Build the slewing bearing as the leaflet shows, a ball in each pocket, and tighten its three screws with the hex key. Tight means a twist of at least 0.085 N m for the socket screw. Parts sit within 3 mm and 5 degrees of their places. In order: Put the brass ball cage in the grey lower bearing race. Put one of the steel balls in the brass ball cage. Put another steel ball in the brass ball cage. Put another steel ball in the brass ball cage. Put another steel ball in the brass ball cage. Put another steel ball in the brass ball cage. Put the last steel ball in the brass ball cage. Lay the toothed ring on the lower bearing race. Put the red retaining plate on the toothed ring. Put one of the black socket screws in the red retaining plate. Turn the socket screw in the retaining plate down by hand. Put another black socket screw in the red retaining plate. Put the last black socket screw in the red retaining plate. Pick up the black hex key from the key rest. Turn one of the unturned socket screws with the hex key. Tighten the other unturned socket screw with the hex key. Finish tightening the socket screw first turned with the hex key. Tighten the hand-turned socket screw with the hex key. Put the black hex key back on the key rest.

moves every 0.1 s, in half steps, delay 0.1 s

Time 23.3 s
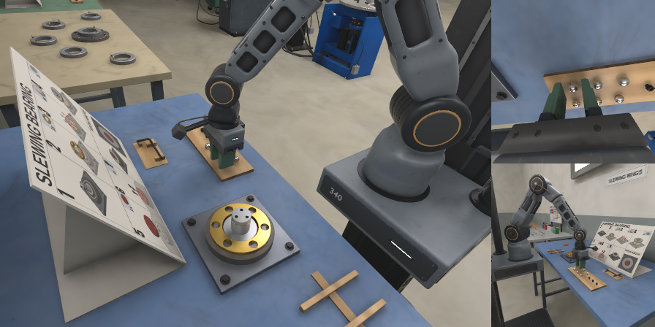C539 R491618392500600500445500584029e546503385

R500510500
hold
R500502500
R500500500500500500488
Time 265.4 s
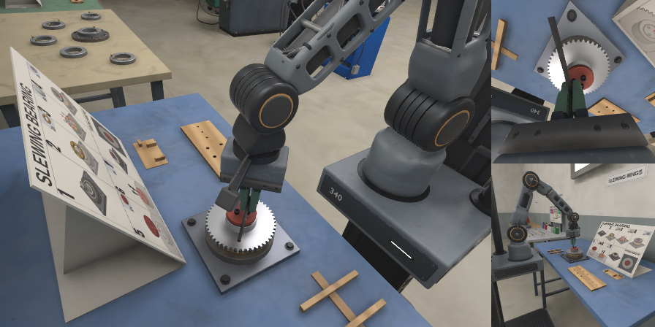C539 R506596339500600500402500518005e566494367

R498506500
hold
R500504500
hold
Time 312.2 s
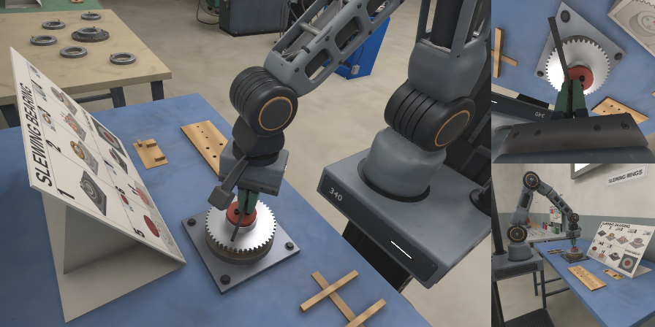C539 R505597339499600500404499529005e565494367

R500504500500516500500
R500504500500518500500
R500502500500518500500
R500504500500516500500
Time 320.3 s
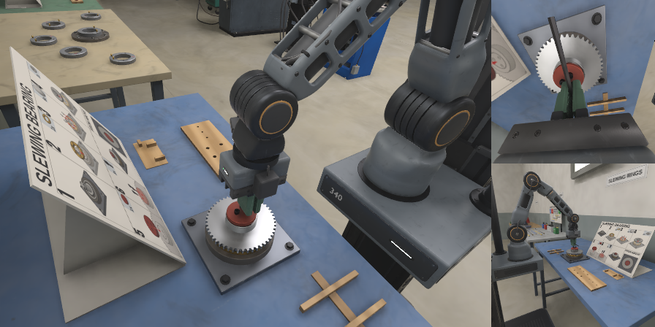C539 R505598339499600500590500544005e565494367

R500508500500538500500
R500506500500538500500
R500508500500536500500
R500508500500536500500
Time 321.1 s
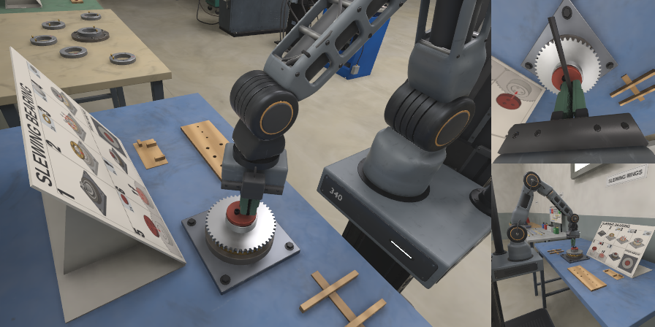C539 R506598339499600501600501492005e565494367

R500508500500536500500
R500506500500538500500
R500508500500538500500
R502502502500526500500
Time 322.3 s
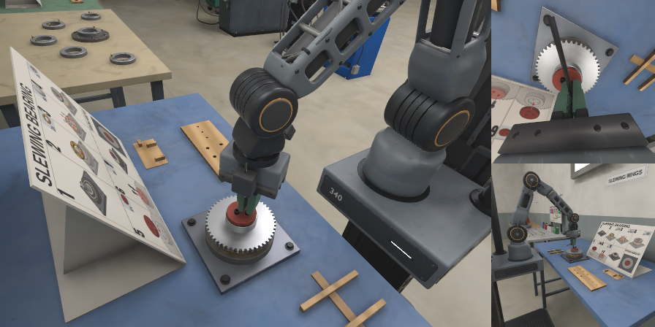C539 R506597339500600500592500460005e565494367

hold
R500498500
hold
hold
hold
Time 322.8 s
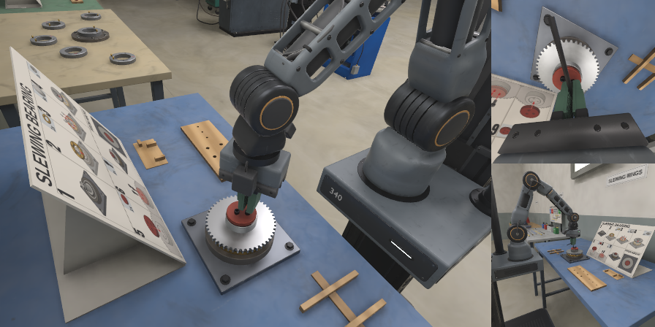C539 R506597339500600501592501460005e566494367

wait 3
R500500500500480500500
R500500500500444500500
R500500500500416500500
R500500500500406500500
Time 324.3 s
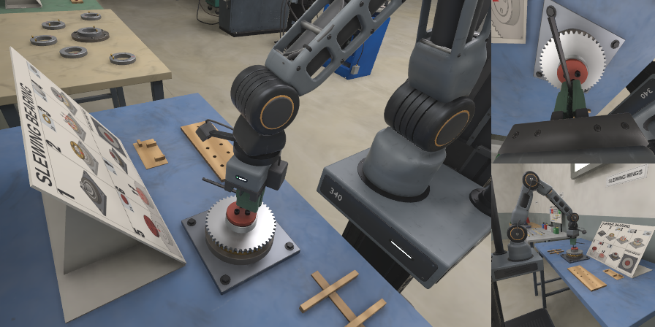C539 R506597339499600500535501594005e566494367

R500500500500406500500
R500500500500406498500
R500500500500406498500
R500500500500406500500
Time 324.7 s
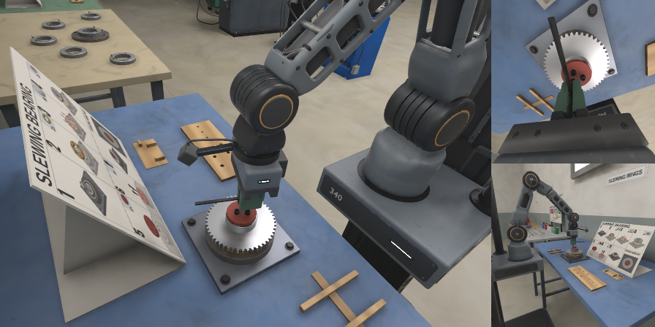C539 R506596339500600500468500595005e566494367

R500500500500406500500
R500500500500406500500
R500500500500406500500
R500500500500406500500
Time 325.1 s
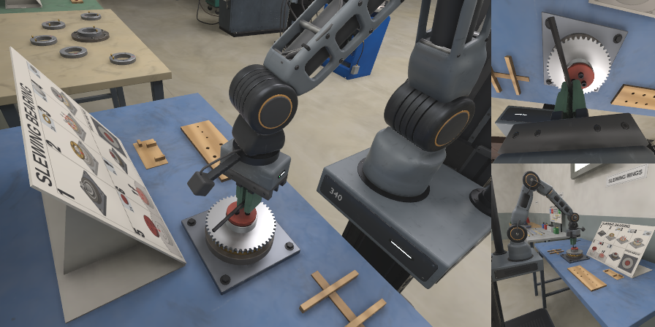C539 R506597339500600500415500553005e566494367

R500500500500406500500
R500500500500406500500
R500500500500406500500
R500500500500406500500
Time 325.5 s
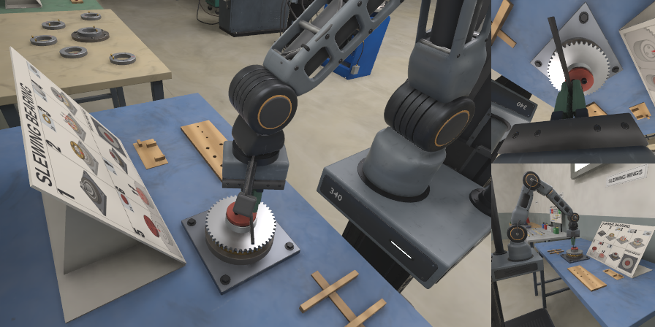C539 R506597339501600500401501488005e565494367

R500500500500406500500
R500500500500406500500
R500500500500406500500
R500500500500406500500
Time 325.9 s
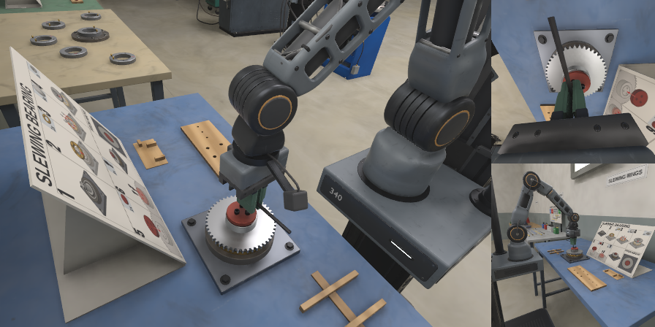C539 R506597339500600500431501428005e565494367

R500500500500426500500
R500500500500462500500
hold
hold
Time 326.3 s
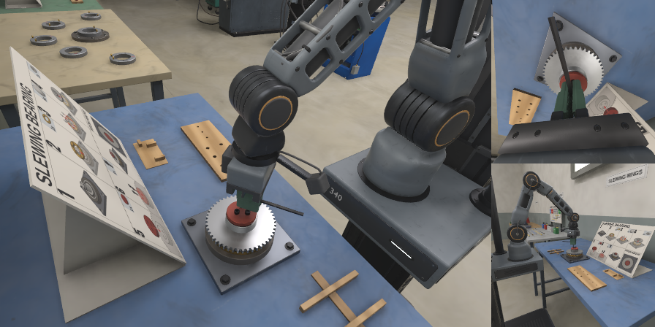C539 R506597339500600501467501406005e565494367

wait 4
R500500502
hold
hold
hold
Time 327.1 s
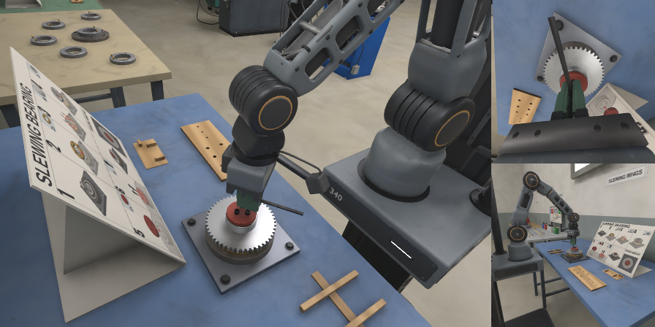C539 R506597339500600501467501406005e565494367

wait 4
R500502500
hold
R500504500
R500504500
R500506500
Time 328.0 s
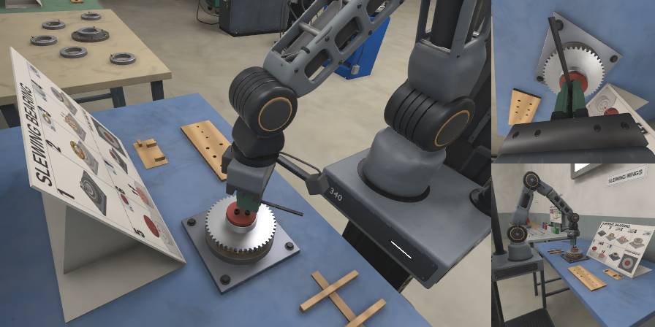C539 R506597339500600501467501406005e565494367

R500506500
R500506500
hold
R500504500
hold
hold
hold
R500500500
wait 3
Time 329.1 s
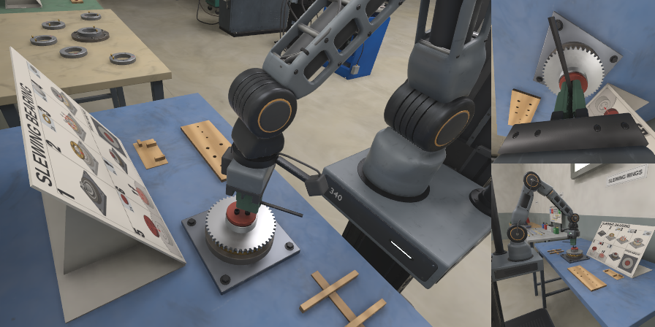C539 R506598339500600501467501406005e565494367

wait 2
R500502500
R500504500
hold
R500504500500504500500
R500504500500510500500
R500504500500514500500
R500504500500516500500
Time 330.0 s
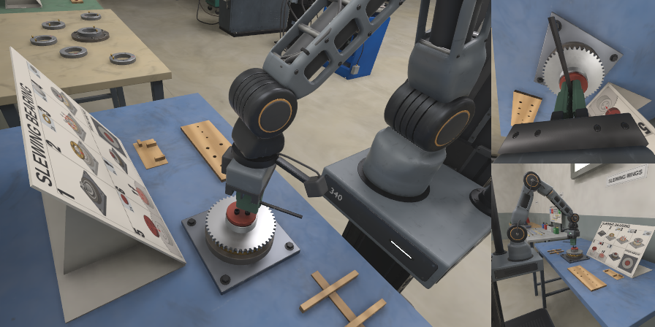C539 R506598339500600501463501407005e565494367

R500504500500518500500
R500504500500518500500
R500504500500518500500
R500502500500518500500
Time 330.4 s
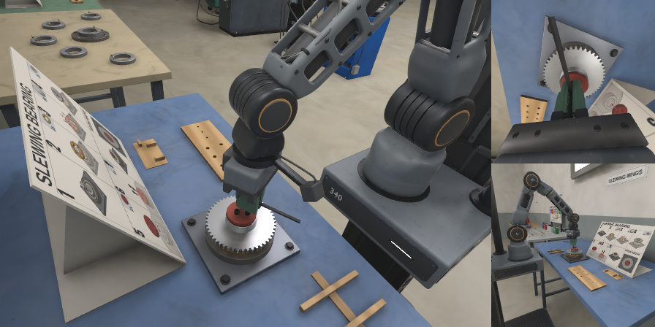C539 R506598339500600501451500413005e565494367

R500504500500516500500
R500504500500516500500
R500504500500518500500
R500502500500518500500
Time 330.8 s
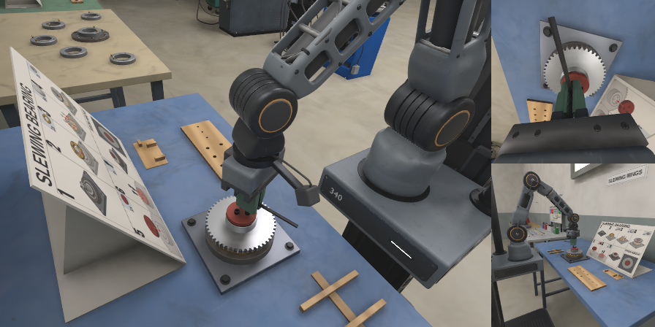C539 R506598339500600501441500419005e565494367

R500504500500516500500
R500504500500516500500
R500504500500518498500
R500502500500518498500
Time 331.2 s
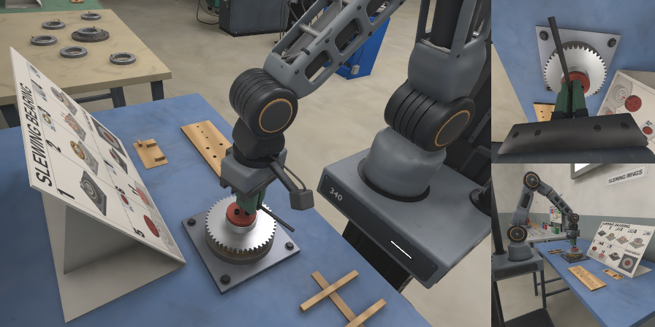C539 R506598339500600501432500427005e565494367

R500504500500518500500
R500504500500516500500
R500504500500516500500
R500502500500516500500
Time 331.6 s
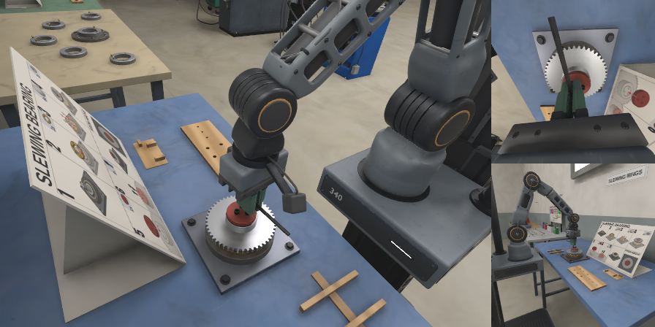C539 R506598339500600501424501436005e565494367

R500502500500518500500
R500504500500518500500
R500504500500518500500
R500504500500516500500
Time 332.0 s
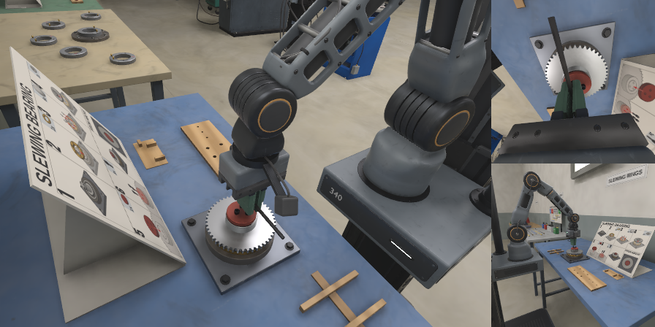C539 R506598339500600500416500446005e565494367

R500504500500516500500
R500502500500516500500
R500504500500518500500
R500504500500518500500
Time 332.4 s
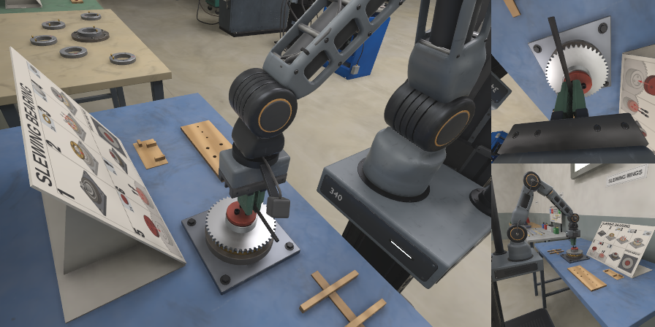C539 R506598339500600500410500456005e565494367

R500502500500516500500
R500504500500516500500
R500504500500518500500
R500504500500518500500
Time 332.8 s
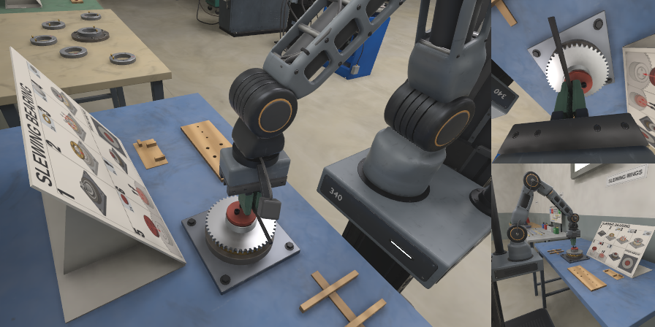C539 R506598339500600500405500467005e565494367

R500502500500516498500
R500504500500516500500
R500504500500518500500
R500504500500518500500
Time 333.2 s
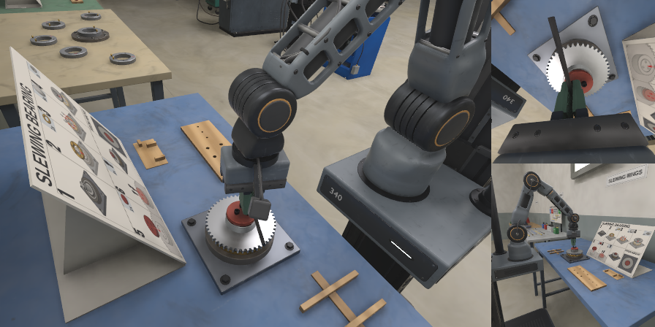C539 R506598339500600500402500479005e565494367

R500502500500518500500
R500502500500516500500
R500504500500516500500
R500504500500518500500
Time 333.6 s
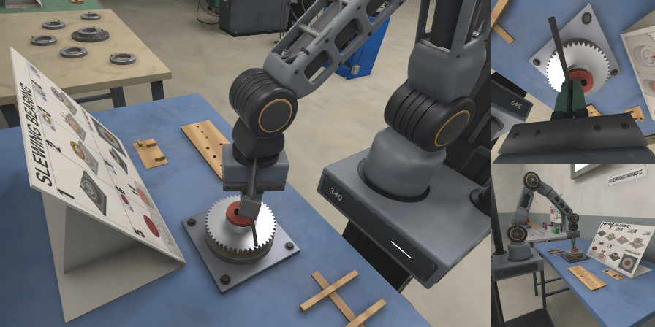C539 R506598339500600500400500491005e565494367

R500504500500518500500
R500504500500516500500
R500502500500516500500
R500504500500518500500
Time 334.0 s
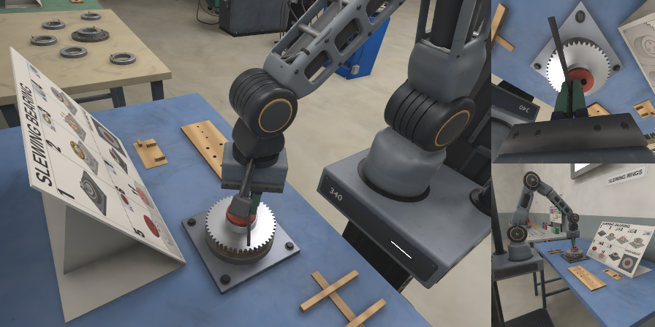C539 R506598339500600500400500503005e565494367

R500504500500518498500
R500502500500516498500
R500504500500516500500
R500504500500518500500
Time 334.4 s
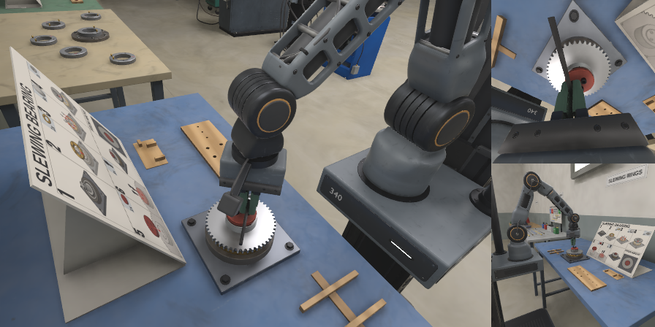C539 R505598339501600500401500515005e565494367

R500502500500518500500
R500504500500516500500
R500504500500516500500
R500502500500516500500
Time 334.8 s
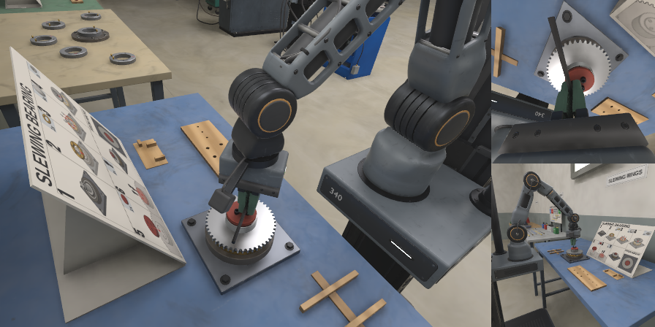C539 R505598339500600500404500527005e565494367

R500504500500518500500
R500504500500518500500
R500502500500516500500
R500504500500516500500
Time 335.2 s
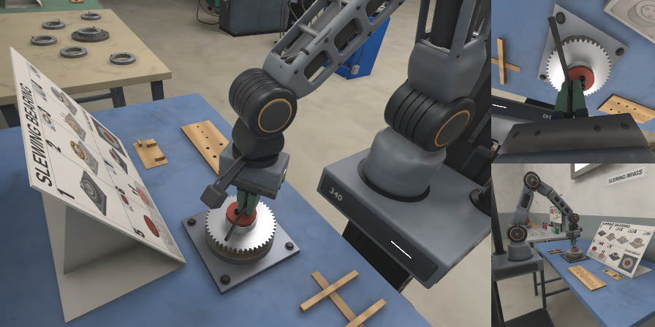C539 R505598339500600500408500539005e565494367

R500504500500518500500
R500502500500518500500
R500504500500516500500
R500504500500516500500
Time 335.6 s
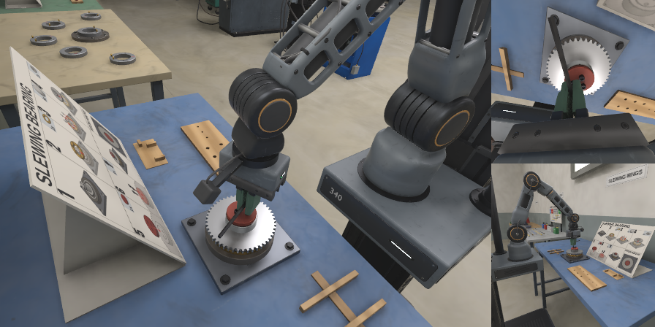C539 R505598339500600500414500550005e565494367

R500504500500514500500
hold
hold
hold
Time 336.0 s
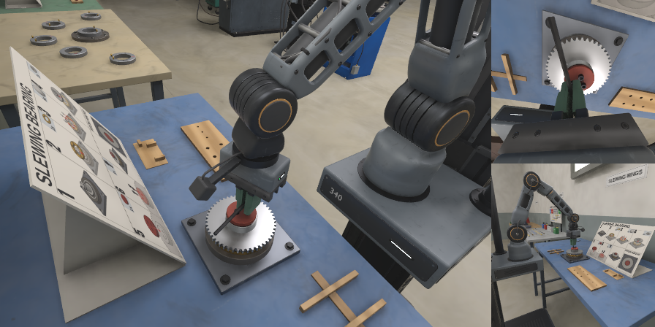C539 R505598339500600500418500557005e565494367

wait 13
R500506500
R500508500
R500508500500504500500
R500508500500524500500
R500508500500544500500
R500506500500556500500
R500506500498560500500
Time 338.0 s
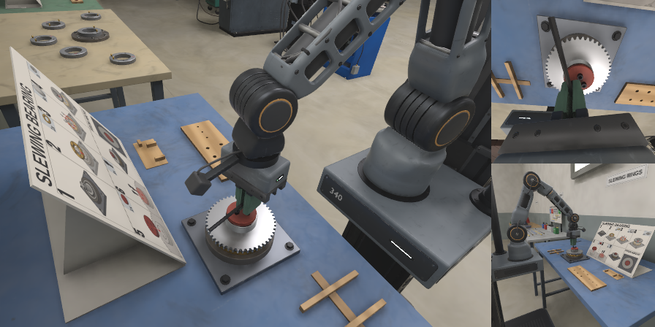C539 R505598339500600500428499569005e565494367

R500508500498560500500
R500508500500560500500
R500508500500560498500
R500506500500560500500
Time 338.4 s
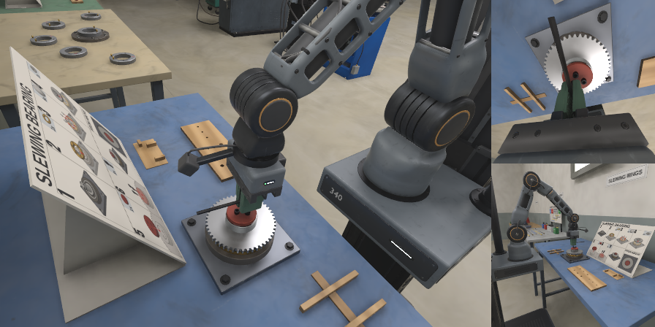C539 R505598339499600500463500593005e565494367

R500508500500560500500
R500508500500560500500
R500506500500560500500
R500508500500558500500
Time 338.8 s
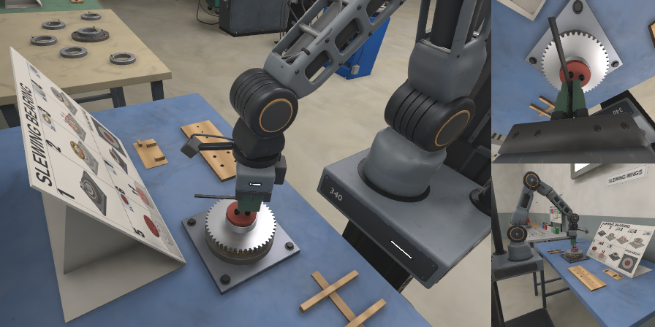C539 R505598339499600500505500600005e565494367

R500508500500558500500
R500508500500560500500
R500506500500560500500
R500506500500560500500
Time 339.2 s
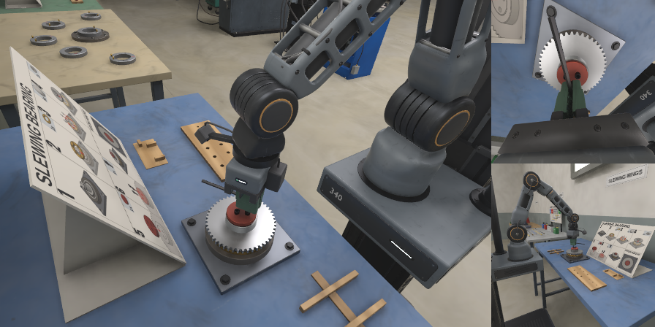C539 R505598339499600500546500589005e565494367

R500508500500560500500
R500508500500560500500
R500508500500560500500
R500508500500560500500
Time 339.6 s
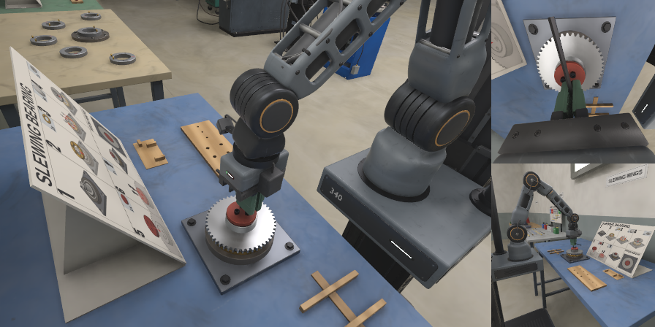C539 R505598339499600500579500562005e565494367

R500506500500560500500
R500508500500560500500
R500508500500560500500
R500506500500560500500
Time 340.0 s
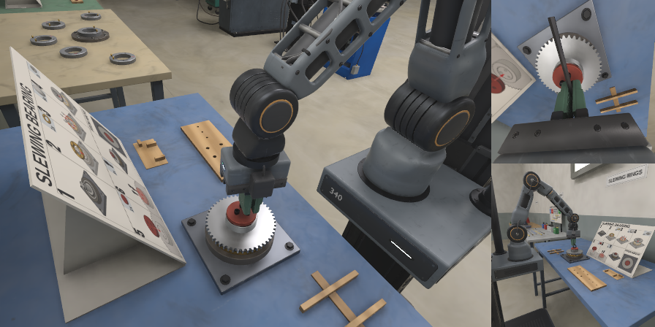C539 R506598339499600501597501523005e565494367

R500508500500558500500
R500508500500558500500
R500508500500560500500
R500504500500556500500
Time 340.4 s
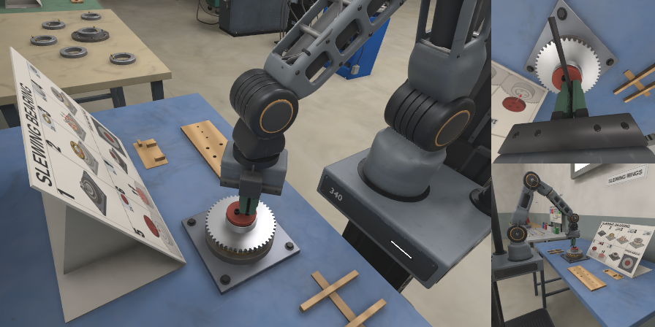C539 R506598339499600501598501481005e565494367

R500498500500532500500
R500498500500506500500
R500498500500494500500
R500498500500492500500
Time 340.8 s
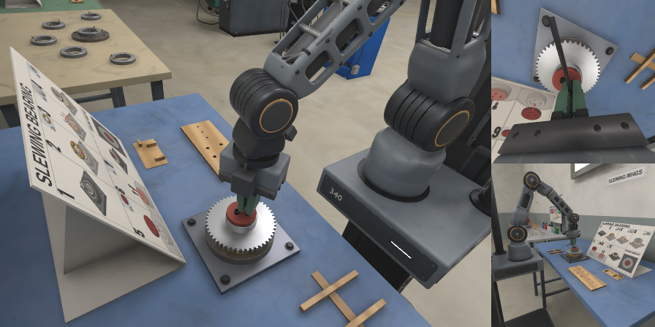C539 R506598339500600501591501458005e565494367

R500496500500494500500
R500494500
R500494500
R500494500
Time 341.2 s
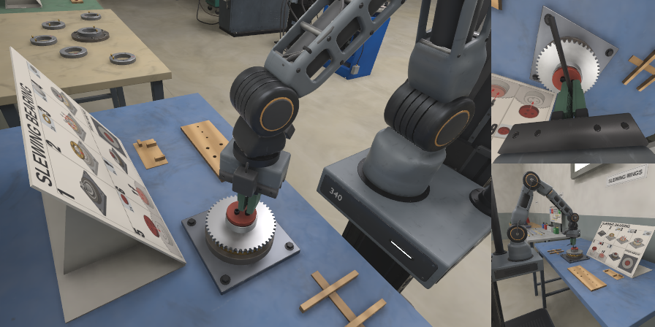C539 R506597339499600501593501462005e566494367

hold
hold
hold
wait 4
R500500500500482500500
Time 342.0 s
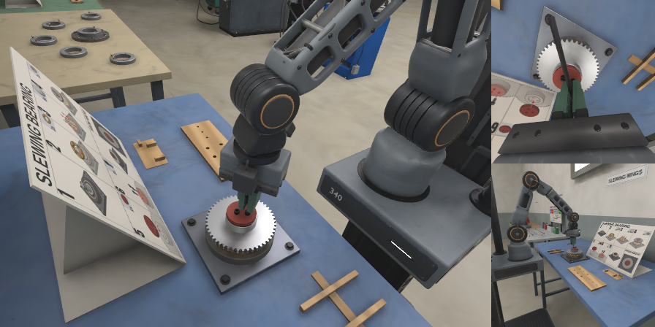C539 R506596339499600501592501462005e566494367

R500500500500450500500
R500500500500426500500
R500498500500418500500
R500498500500416500500
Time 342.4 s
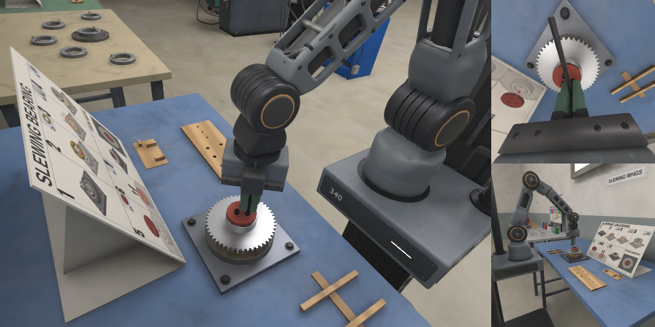C539 R506596339499600500600501499005e566494367

R500500500500416500500
R500500500500416500500
R500500500500416498500
R500500500500416500500
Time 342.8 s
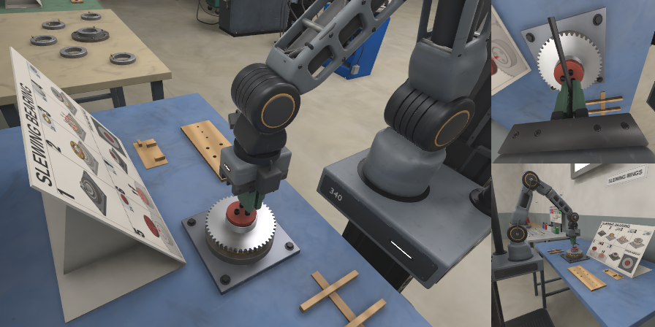C539 R506596339499600500582501557005e566493367

R500500500500416500500
R500500500500416500500
R500500500500418500500
R500500500502416500500
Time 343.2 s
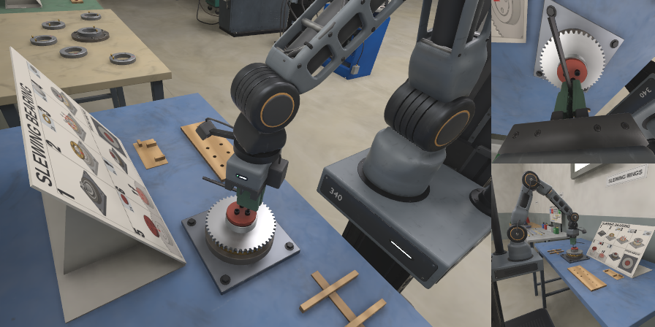C539 R506596339500600500535501594005e566494368

R500500500502416500500
R500500500500416500500
R500500500500416500500
R500500500500416500500
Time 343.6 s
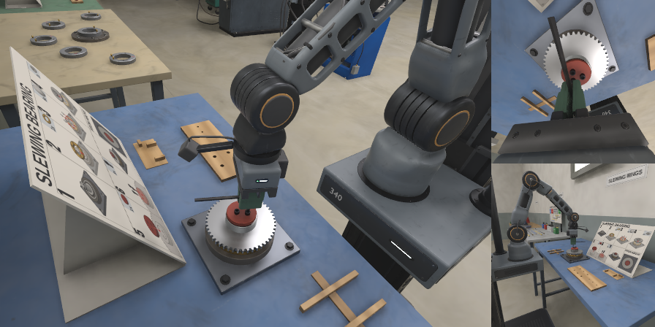C539 R506596339500600500475500597005e566494367

R500500500500416500500
R500500500500416500500
R500500500500416500500
R500500500500418500500
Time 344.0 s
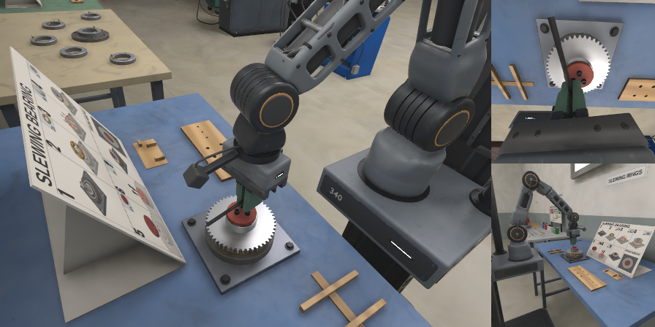C539 R506596339500600500424500565005e566494368

R500500500500418500500
R500500500502416500500
R500500500502416500500
R500500500500416500500
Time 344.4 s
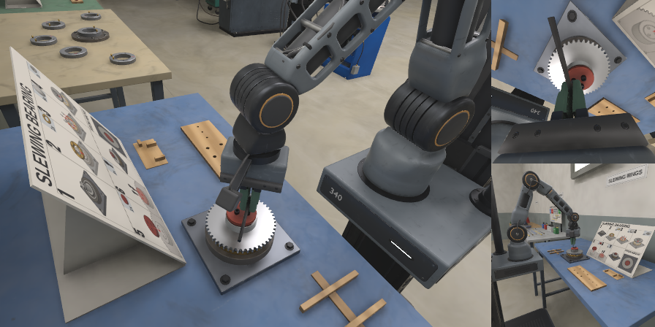C539 R506596339500600500401500510005e566494367

R500500500500416500500
R500500500500416500500
R500500498500416500500
R500500500500434500500
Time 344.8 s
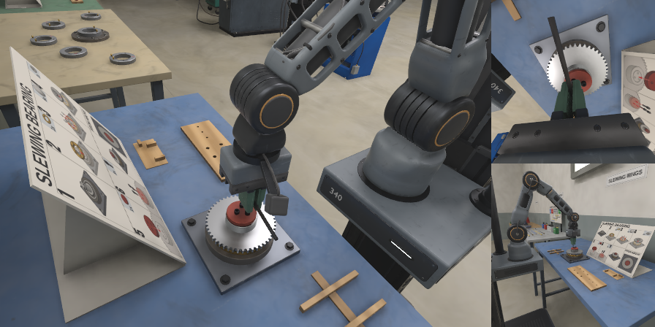C539 R506596339500600500412500452005e566494367

R500500500500468500500
R500500500500492500500
hold
hold
hold
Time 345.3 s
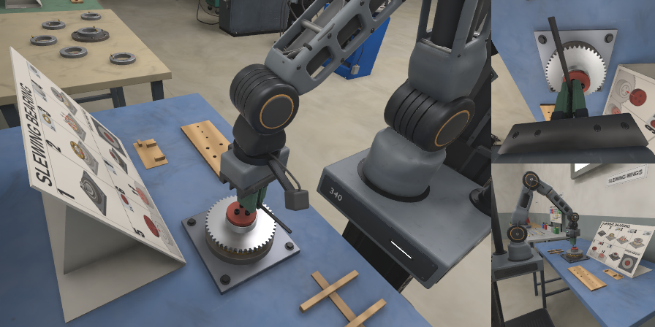C539 R506596339500600500425500434005e566494367

hold
hold
R500500502
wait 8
R500502500
R498504500
R498506500
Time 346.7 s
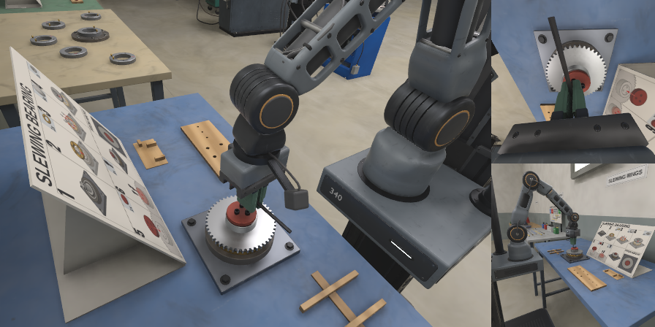C539 R506596339500600500425500434005e566494367

R500506500
hold
R502504500
R500504502
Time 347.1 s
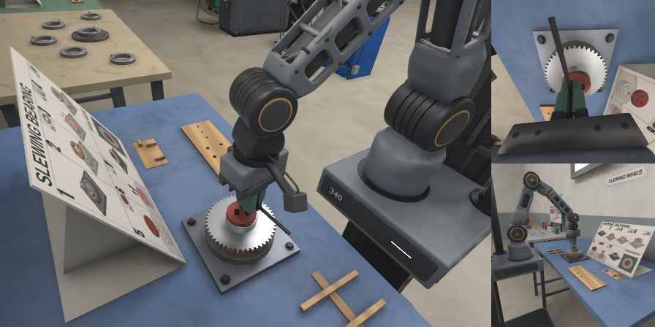C539 R506597339500600500425500434005e565494367

R500506500
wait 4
R500506500
hold
R500508500
R500508500500512498500
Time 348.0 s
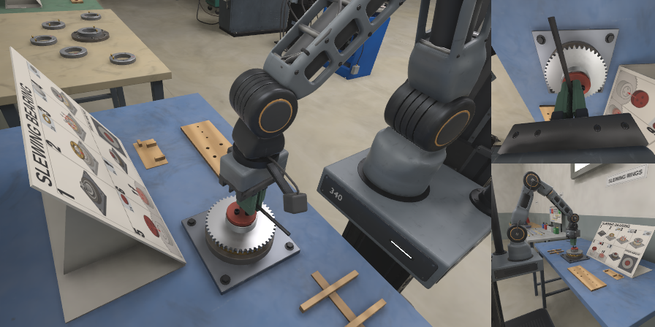C539 R506598339500600500425500434005e565494367

R500508500500534500500
R500508500500552500500
R500506500500558500500
R500506500500560498500
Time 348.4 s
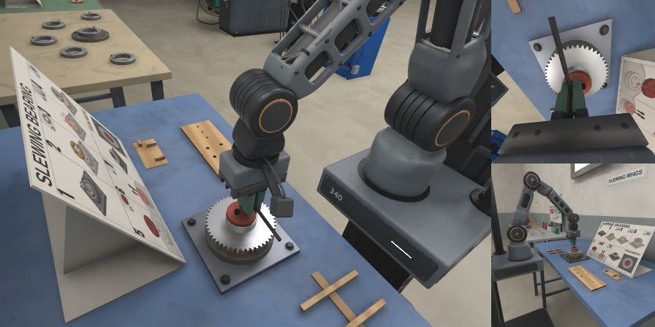C539 R506598339500600500411500455005e565494367

R502508500500560500500
R502508500500560500500
R502508500500560500500
R500506500500560498500
